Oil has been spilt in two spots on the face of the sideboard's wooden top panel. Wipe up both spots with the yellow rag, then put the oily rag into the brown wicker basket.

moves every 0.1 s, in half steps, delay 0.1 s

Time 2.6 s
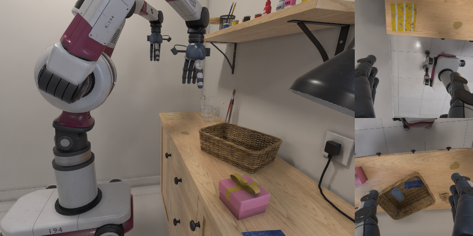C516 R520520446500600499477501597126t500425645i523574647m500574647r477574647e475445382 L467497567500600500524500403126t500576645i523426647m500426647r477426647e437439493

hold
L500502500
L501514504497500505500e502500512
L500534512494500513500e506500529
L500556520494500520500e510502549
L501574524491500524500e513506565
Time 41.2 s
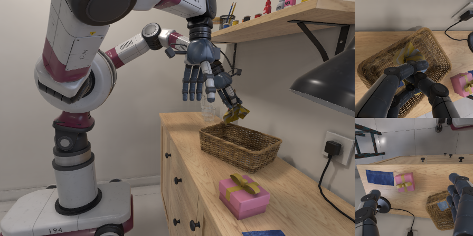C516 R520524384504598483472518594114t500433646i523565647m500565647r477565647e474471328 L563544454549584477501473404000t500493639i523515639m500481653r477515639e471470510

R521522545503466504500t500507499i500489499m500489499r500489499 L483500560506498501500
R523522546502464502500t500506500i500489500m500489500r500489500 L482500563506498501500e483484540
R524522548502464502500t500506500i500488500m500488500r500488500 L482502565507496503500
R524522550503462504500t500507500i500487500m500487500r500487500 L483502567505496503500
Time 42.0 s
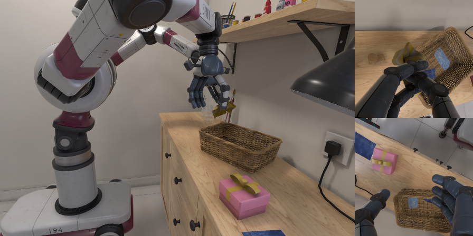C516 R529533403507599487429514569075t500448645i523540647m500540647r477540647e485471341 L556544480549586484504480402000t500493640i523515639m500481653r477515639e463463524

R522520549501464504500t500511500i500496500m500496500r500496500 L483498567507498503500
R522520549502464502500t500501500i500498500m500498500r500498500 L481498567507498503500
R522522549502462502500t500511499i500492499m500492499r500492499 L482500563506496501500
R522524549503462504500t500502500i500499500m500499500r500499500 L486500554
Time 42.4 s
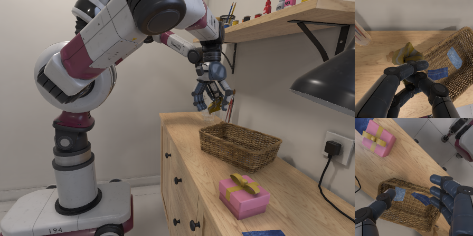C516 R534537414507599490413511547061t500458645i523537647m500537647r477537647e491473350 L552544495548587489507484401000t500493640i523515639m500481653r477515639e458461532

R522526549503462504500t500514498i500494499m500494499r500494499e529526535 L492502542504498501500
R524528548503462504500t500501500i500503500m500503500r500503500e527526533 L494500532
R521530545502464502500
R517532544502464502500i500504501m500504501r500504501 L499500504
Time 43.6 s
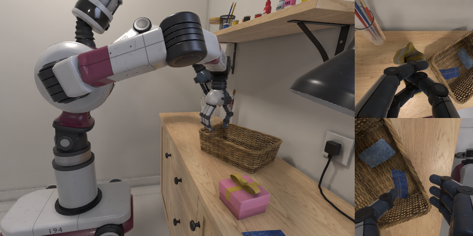C516 R544563437503600498406502466055t500463645i523536647m500536647r477536647e505490368 L550544505548587492508487401000t500494640i523515639m500481652r477515639e454460536

R500554502501466504500
R500548502501470504500
R500538500502476502500
R500528500502484500500
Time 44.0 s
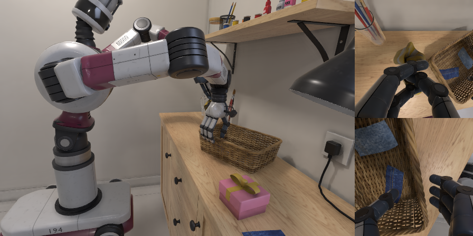C516 R544575437501600499418500443055t500463645i523536647m500536647r477536647e507496369 L550544505548587492508487401000t500493640i523515639m500481653r477515639e454460536

R500514500500492500500
hold
hold
hold
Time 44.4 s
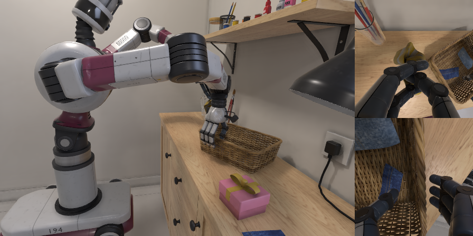C516 R544579437501600500422500437055t500463645i523536647m500536647r477536647e508499369 L550544505548587492508487401000t500492639i523515639m500481653r477515639e454460536

hold
hold
hold
hold
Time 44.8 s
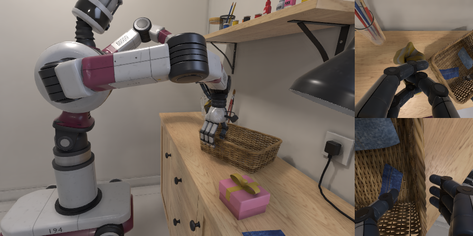C516 R544579437501600500422500437055t500463645i523536647m500536647r477536647e508499369 L550544505548587492508487401000t500494640i523515639m500481652r477515639e454460536

hold
hold
Rt500500501i500499500m500499500r500499500
Rt500505501i500495500m500495500r500495500
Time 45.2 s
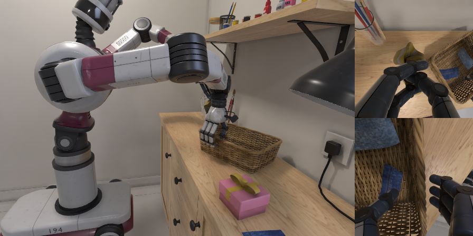C516 R544579437501600500422500437055t500463645i523536647m500536647r477536647e508499369 L550544505548587492508487401000t500493640i523515639m500481653r477515639e454460536

R500500498t500505500
Rt500505500i500495500m500495500r500495500
Rt500506500i500495500m500495500r500495500
Rt500505500i500494500m500494500r500494500
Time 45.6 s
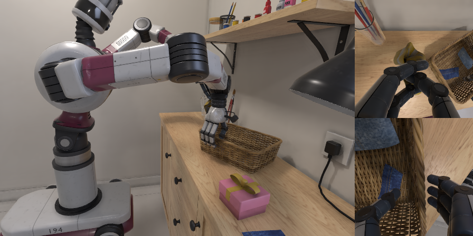C516 R544579437501600500422500437046t500468645i523531647m500531647r477531647e508499369 L550544505548587492508487401000t500493639i523515639m500481653r477515639e454460536

Rt500505500i500494500m500494500r500494500
Rt500505500i500494500m500494500r500494500
Rt500505500i500494500m500494500r500494500
Rt500505500i500494500m500494500r500494500
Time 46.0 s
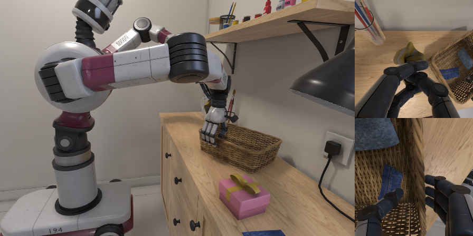C516 R544579437501600500422500437035t500473645i523525647m500525647r477525647e508499369 L550544505548587492508487401000t500494640i523515639m500481653r477515639e454460536

Rt500505500i500494500m500494500r500494500
Rt500505500i500494500m500494500r500499500
Rt500505500i500494500m500494500
Rt500505500i500499500m500499500
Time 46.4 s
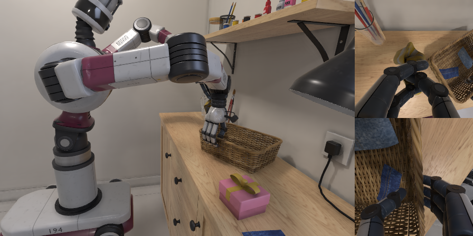C516 R544579437501600500422500437023t500478645i523519647m500519647r477520647e508499369 L550544505548587492508487401000t500493640i523515639m500481653r477515639e454460536

Rt500505500
Rt500505500
Rt500505500
Rt500505500
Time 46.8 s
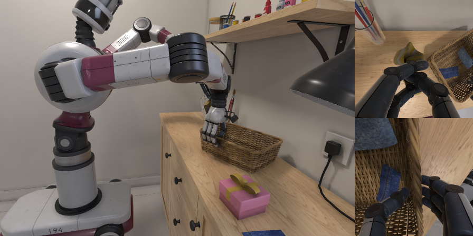C516 R544579437501600500422500437016t500484645i523518647m500518647r477521647e508499369 L550544505548587492508487401000t500493640i523515639m500481653r477515639e454460536

Rt500505500
Rt500505500
Rt500505500
Rt500503500i500498500m500498500r500499500
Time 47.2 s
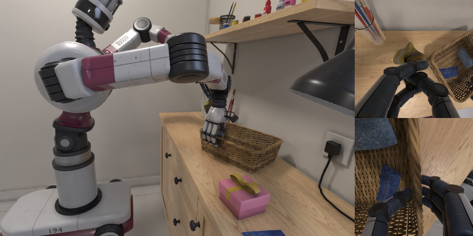C516 R544579437501600500422500437011t500489645i523518647m500518647r477521647e508499369 L550544505548587492508487401000t500493640i523515639m500481653r477515639e454460536

Rt500503498i500496499m500496499r500496499
Rt500503500i500495500m500495500r500495500
Ri500499499m500498499r500494499
Rt500499500r500495500
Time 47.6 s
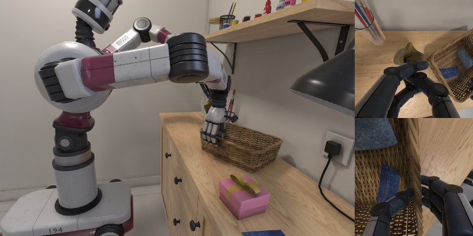C516 R544579437501600500422500437006t500493644i523516647m500516647r477518647e508499369 L550544505548587492508487401000t500493640i523515639m500481653r477515639e454460536

Rt500499500r500498500
Rt500504498i500495499m500496499r500499499
Rt500509496i500494498m500494498r500497498
Rt500512495i500493498m500493498r500495498
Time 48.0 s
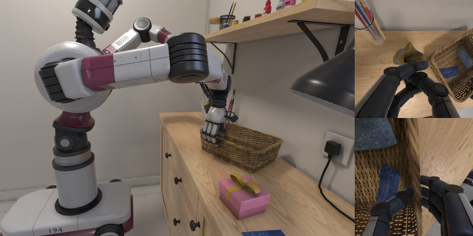C516 R544579437501600500422500437006t500492645i523516646m500516647r477516647e508499369 L550544505548587492508487401000t500494640i523515639m500481652r477515639e454460536

hold
R498498500
R498498498i500493498
R497500496
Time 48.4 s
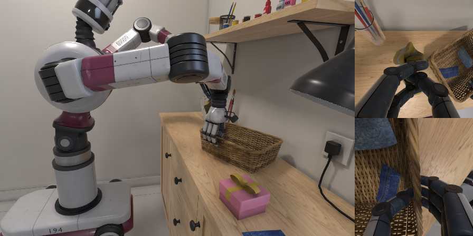C516 R544579437501600500422500437003t500494645i523515646m500515647r477515646e508499369 L550544505548587492508487401000t500493640i523515639m500481653r477515639e454460536

R497500496
hold
R498500498
hold
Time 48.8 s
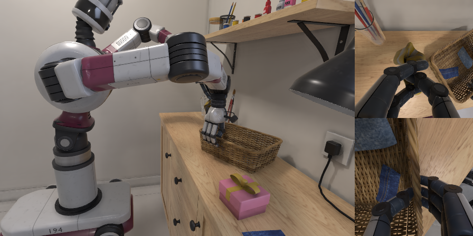C516 R543579437501600500422500437003t500494645i523514646m500515647r477515646e508498368 L550544505548587492508487401000t500492639i523515639m500481653r477515639e454460536

hold
hold
hold
hold
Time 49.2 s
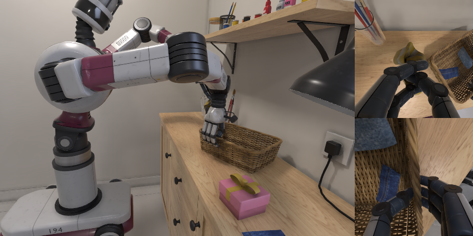C516 R543579437501600500422500437003t500494645i523514646m500515647r477515646e507498368 L550544505548587492508487401000t500494640i523515639m500481652r477515639e454460536

hold
hold
hold
hold
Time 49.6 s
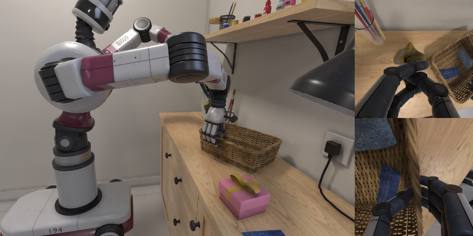C516 R543579437501600500422500437003t500494645i523514646m500515647r477515646e507498368 L550544505548587492508487401000t500493640i523515639m500481653r477515639e454460536

hold
hold
hold
hold
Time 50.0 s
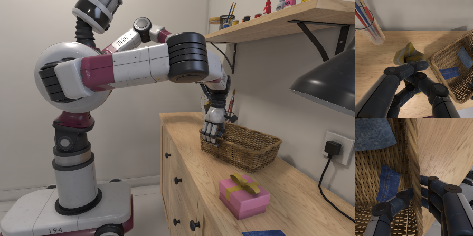C516 R543579437501600500422500437003t500494645i523514646m500515647r477515646e507498368 L550544505548587492508487401000t500493639i523515639m500481653r477515639e454460536

R498498498
hold
hold
R498500500
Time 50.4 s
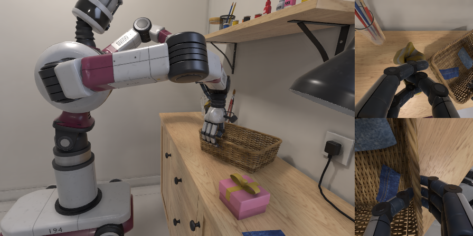C516 R543579436501600500422500437003t500494645i523514646m500515647r477515646e507498368 L550544505548587492508487401000t500494640i523515639m500481653r477515639e455460536

R492500500
R487498496
R489498498
hold
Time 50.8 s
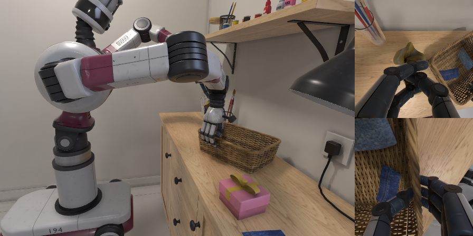C516 R541579436501600500422500437003t500494645i523514646m500515647r477515646e507498367 L550544505548587492508487401000t500493640i523515639m500481653r477515639e454460536

hold
hold
hold
hold
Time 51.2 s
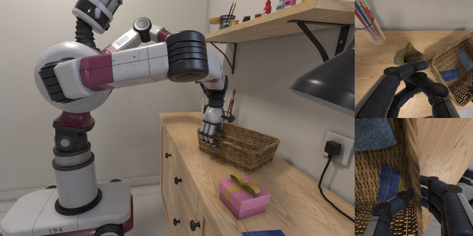C516 R541579436501600500422500437003t500494645i523514646m500515647r477515646e507498367 L550544505548587492508487401000t500493640i523515639m500481653r477515639e454460536

hold
hold
R491500498
R483498495
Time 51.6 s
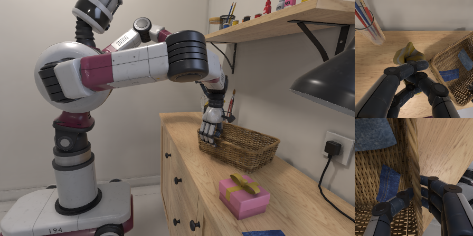C516 R540579436501600500422500437003t500494645i523514646m500515647r477515646e507498366 L550544505548587492508487401000t500493640i523515639m500481653r477515639e454460536

R474498493
R468498492
R462498491
R457498490
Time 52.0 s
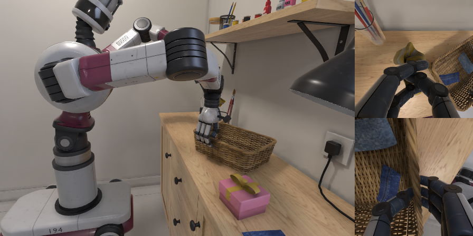C516 R536579435501600500422501437003t500494645i523514646m500515647r477515646e506497364 L550544505548587492508487401000t500493639i523515639m500481653r477515639e454460536

R457500490
R457502490i500493497m500495499
R457500490
R457498490e494502479
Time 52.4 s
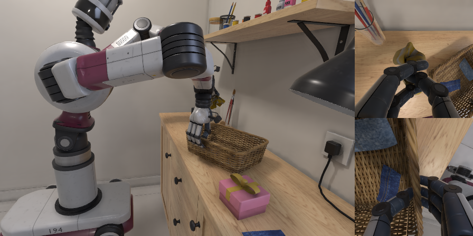C516 R527579433501600500422501437003t500494645i523514646m500515647r477515646e505495360 L550544505548587492508487401000t500494640i523515639m500481652r477515639e454460536

R458498492e494502481
R458500492
R456500492
R457498490
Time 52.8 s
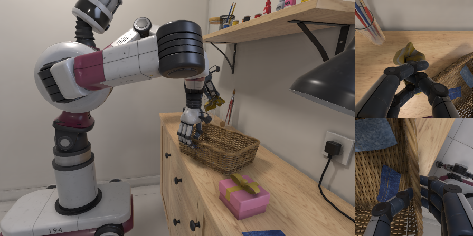C516 R517579431501600500422501437003t500494645i523514646m500515647r477515646e503495356 L550544505548587492508487401000t500493640i523515639m500481653r477515639e454460536

R461498489
R465498491
R472498493
R478500494
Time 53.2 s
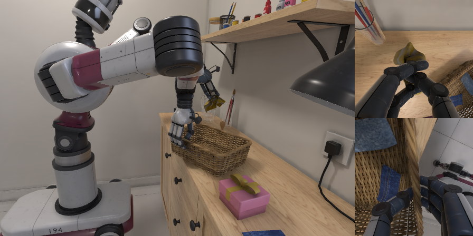C516 R509579429501600500422501437003t500494645i523514646m500515647r477515646e502493353 L550544505548587492508487401000t500492639i523515639m500481653r477515639e455460536

hold
hold
hold
hold
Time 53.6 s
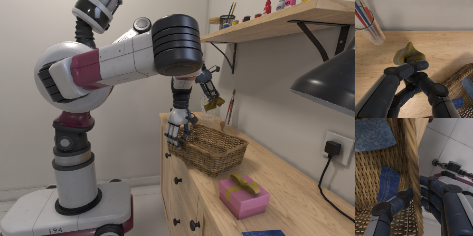C516 R506579428501600500422501437003t500494645i523514646m500515647r477515646e502493352 L550544505548587492508487401000t500494640i523515639m500481652r477515639e454460536

hold
R507500503
R515500503
R525498505
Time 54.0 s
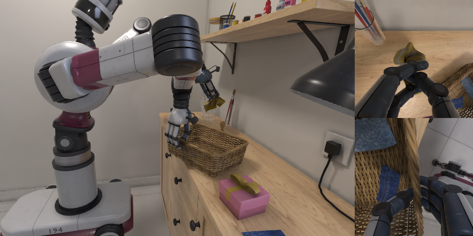C516 R507579428501600500422500437003t500494645i523514646m500515647r477515646e502493353 L550544505548587492508487401000t500493640i523515639m500481653r477515639e455460536

R534498507
R541500510
R545500511
R547498509
